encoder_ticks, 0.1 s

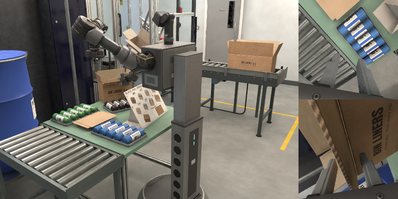R joints 89 13 -127 86 -19 -62 63, 734 -113 211, 93 0 -38, -37 15 -92, 40. L joints 156 53 -127 131 -81 39 -66, 360 367 462, 0 0 -100, -70 -71 0, 30. Torso joints 814. Base. Camera -1087 1349 826, 66 -67 -32, -72 -70 -2
3062,2197,599,3030,1828,1346,2759,40,3821,2649,600,3544,1123,2495,1301,30,814,0,0,2048

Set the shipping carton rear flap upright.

3062,2196,598,3029,1829,1346,2759,0,3821,2649,600,3544,1123,2495,1302,30,814,0,0,2048
